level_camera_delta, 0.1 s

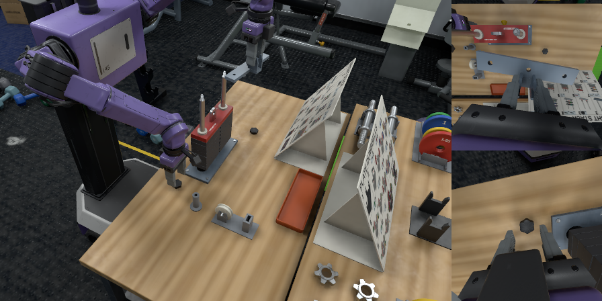R -125 838 742, 0 100 0, 44 0 90, 50. L 111 504 937, 0 100 0, 60 0 80, 30. Base. Camera 1631, 3 69 72, 100 -5 0

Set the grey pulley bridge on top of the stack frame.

R500500500 L465499463500486500470 B500500500
